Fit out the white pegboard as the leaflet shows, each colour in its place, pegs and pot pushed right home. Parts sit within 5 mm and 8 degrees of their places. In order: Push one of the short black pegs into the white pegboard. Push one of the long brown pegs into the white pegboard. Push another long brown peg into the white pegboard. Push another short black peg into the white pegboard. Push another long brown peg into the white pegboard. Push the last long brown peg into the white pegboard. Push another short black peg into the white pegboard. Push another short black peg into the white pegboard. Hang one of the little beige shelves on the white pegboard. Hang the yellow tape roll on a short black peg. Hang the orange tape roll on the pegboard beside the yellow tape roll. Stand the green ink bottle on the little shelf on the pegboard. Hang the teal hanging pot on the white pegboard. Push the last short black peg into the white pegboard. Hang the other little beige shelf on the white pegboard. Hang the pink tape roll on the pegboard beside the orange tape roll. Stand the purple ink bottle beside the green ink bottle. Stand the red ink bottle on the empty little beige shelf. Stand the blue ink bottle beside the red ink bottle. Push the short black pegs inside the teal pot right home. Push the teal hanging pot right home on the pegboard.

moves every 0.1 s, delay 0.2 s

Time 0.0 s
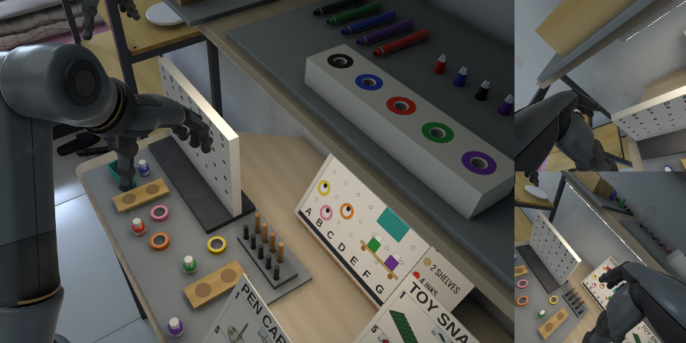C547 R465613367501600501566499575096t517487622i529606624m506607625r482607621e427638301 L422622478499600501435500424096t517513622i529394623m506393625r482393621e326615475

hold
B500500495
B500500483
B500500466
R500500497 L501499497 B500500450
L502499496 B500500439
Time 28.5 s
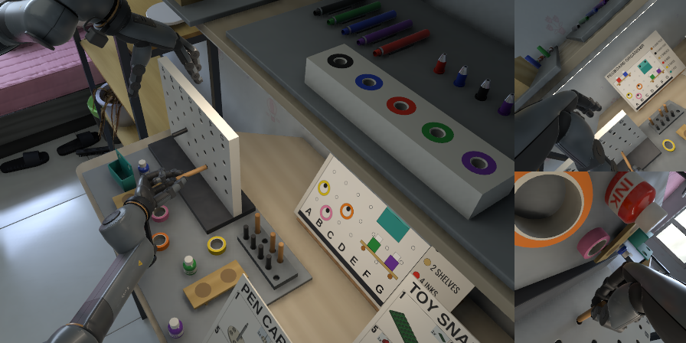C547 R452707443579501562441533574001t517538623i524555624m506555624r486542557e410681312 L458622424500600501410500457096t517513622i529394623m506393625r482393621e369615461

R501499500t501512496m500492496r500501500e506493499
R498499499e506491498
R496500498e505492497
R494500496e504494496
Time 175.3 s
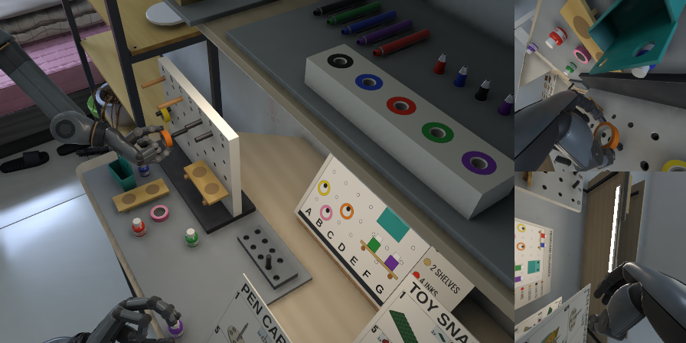C547 R462685337598500480513423562027t517525623i526569625m506568625r487540567e398643265 L442693464586501551456450575024t517482623i526428624m506455564r486457557e330624492

L504500503
L510501508501501499500
L515502510
L517502511500500500500
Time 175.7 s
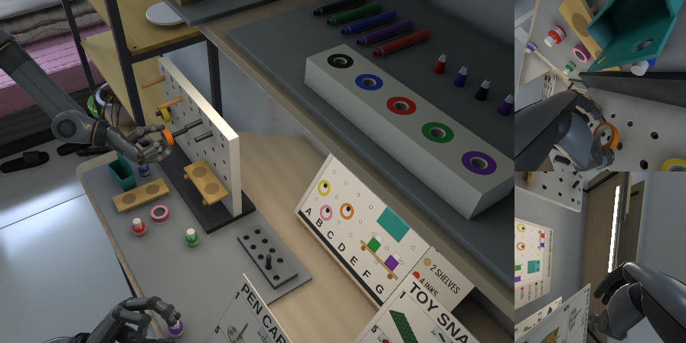C547 R462684337598500480513423562027t517525623i526569625m506568625r487540567e398643265 L444693465586500550456450575024t516482623i526428624m506455564r486457557e331625492

L514503509
L508505506
L504505502
L501503500
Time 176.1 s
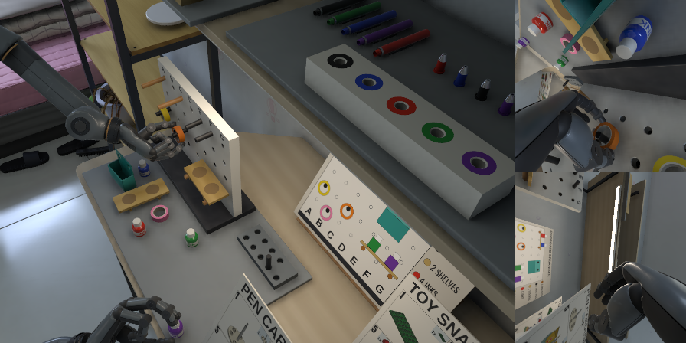C547 R462685337598500480513423562027t517525623i526569625m506568625r487540567e398643265 L450695469586500550456450575024t516482623i526428624m506455564r486457557e334628491

hold
hold
Lt503490499i499510498
Lt501497500i500503500
Lt500501500i500499500
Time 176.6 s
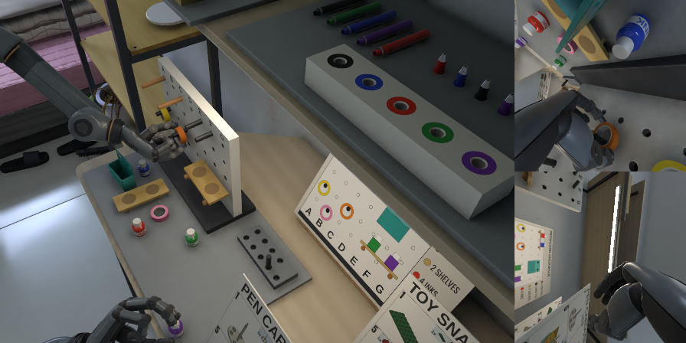C547 R462684337598500480513423562027t517525623i526569625m506568625r487540567e398643265 L450695469586500550456450575024t516482623i526429624m506455564r486457557e334628491

L499500501t500501500i500498500
Lt500501500i500498500
Lt500502500i500498500
Lt501505500i501494500m500500502r500501502
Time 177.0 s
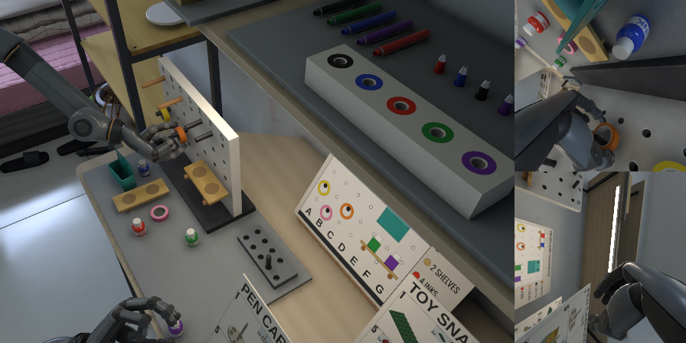C547 R462684337598500480513423562027t517525623i526569625m506568625r487540567e398643265 L450696469586500550456450575027t515484623i526427625m506455564r486457557e334628491

Lt501506500i501493500m500501505r500501505
Lt501504500i501494500m500502507r500503507
Lm500501507r500502507
Li500498500m500500506r500501505
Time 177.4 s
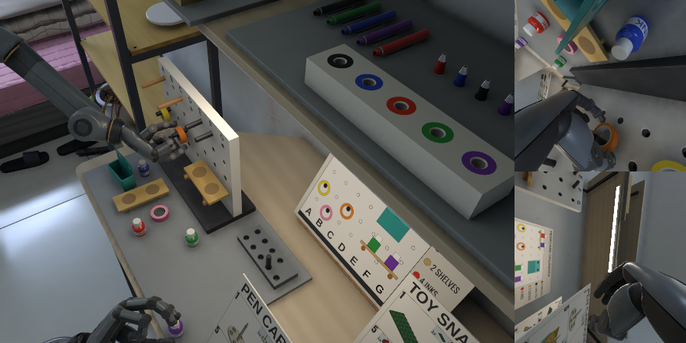C547 R462684337598500480513423562027t517525623i526569625m506568625r487540567e398643265 L450696469586500550456450575034t516489623i527421625m506456567r487458560e334628491

hold
L500500499
L496500496m500500501r500500501
L490499493e498495500
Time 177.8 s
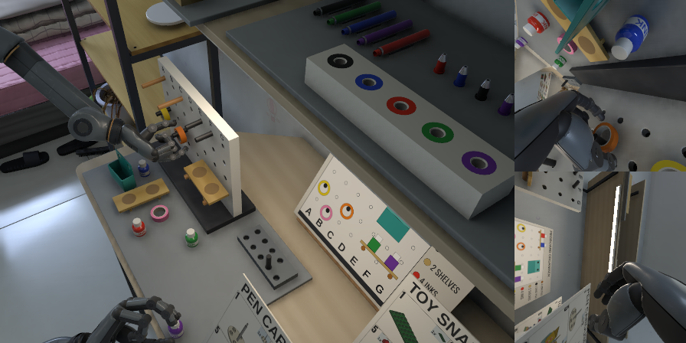C547 R462684337598500480513423562027t517525623i526569625m506568625r487540567e398643265 L450696469586500550456450575036t516490623i527418625m506456574r487460566e334628491

L485499491
L483499489
L485499490
L488500493
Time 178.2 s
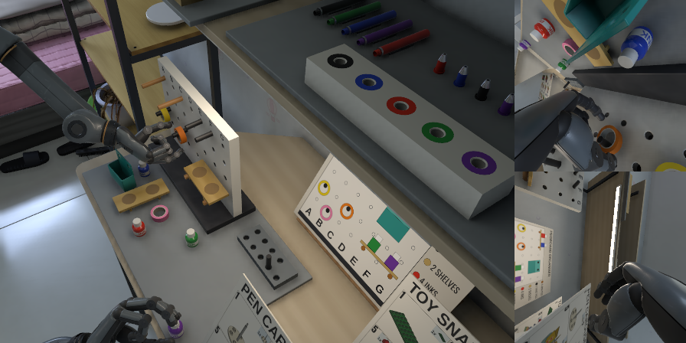C547 R462685337598500480513423562027t517525623i526569625m506568625r487540567e398643265 L446696467586500550456450575036t516490623i527418625m506456575r487460567e333627492

L494501496
hold
hold
L500500500t501495500i500505500
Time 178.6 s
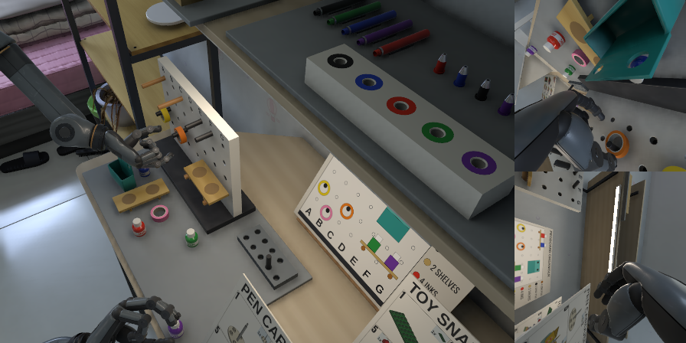C547 R462684337598500480513423562027t517525623i526569625m506568625r487540567e398643265 L441695464586500550456450575036t516490623i527418625m506456575r487460567e330626492

hold
Li499505500
Lt500497500i500505500
Lt500497500i500504500
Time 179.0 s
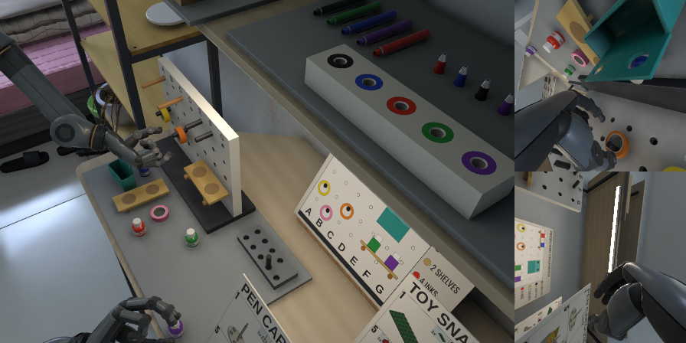C547 R462684337598500480513423562027t517525623i526569625m506568625r487540567e398643265 L441696464586500550456450575030t517486623i526422625m506456575r487460567e330626492

Lt500497500i500504500
Lt500496500i500504500
Lt500496500i500504500
Lt500496500i500504500
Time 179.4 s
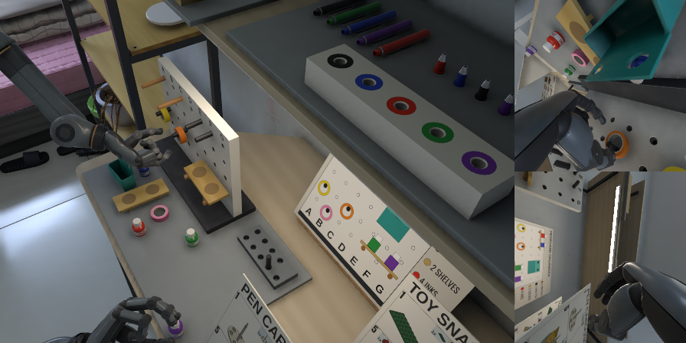C547 R462685337598500480513423562027t517525623i526569625m506568625r487540567e398643265 L441696464586500550456450575024t517483623i526428625m506456575r487460567e330626492

Lt500496500i500504500
Lt500496500i500504500
Lt500496500i500504500
Lt500496500i500504500
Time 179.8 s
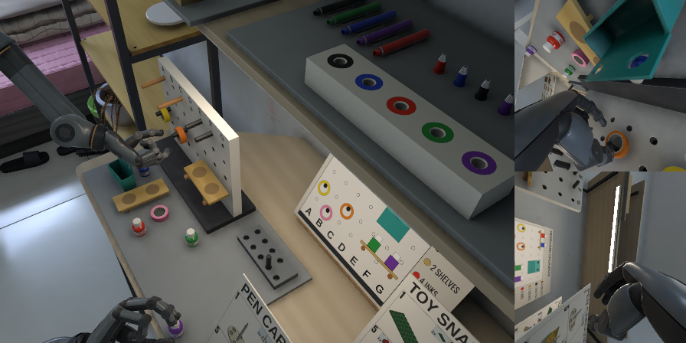C547 R462684337598500480513423562027t517525623i526569625m506568625r487540567e398643265 L441696464586500550456450575017t517478623i525433625m506456575r487460567e330626492

Lt500496500i500504500
Lt500496500i500504500
Lt500496500i500504500
Lt500496500i500504500
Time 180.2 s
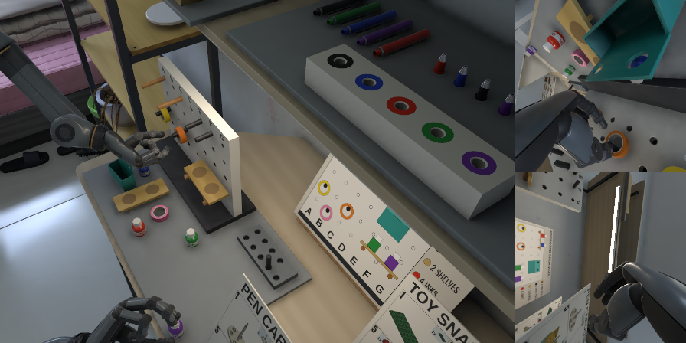C547 R462684337598500480513423562027t517525623i526569625m506568625r487540567e398643265 L441695464586500550456450575010t517474624i525437625m506456575r487460567e330626492

Lt500496500i500504500
Lt500496500i500504500
Lt500496500i500505500
Lt500496500i500505500
